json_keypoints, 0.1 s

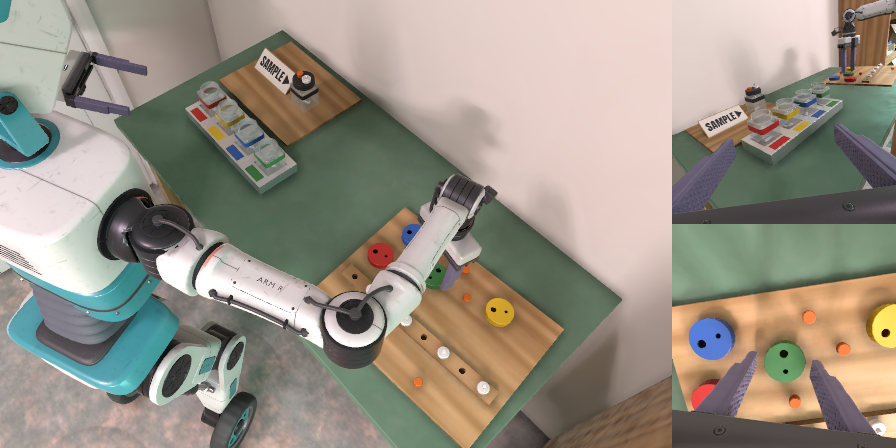R 336 -615 44, 0 0 -100, -59 -80 0, 69. L 444 202 118, 33 -92 -21, -94 -33 0, 128. Base. Camera -199 -640 996, 48 23 -84, 43 -90 0
{"right": {"points": [335.9, -615.6, 164.4, 362.7, -579.6, 44.5, 309.7, -651.4, 44.4]}, "left": {"points": [404.8, 312.9, 143.6, 374.3, 177.5, 118.5, 513.8, 227.1, 118.5]}, "base": [0.0, 0.0, 0.000]}

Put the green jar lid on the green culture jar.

{"right": {"points": [335.4, -615.9, 162.7, 362.3, -579.9, 42.8, 309.2, -651.7, 42.6]}}
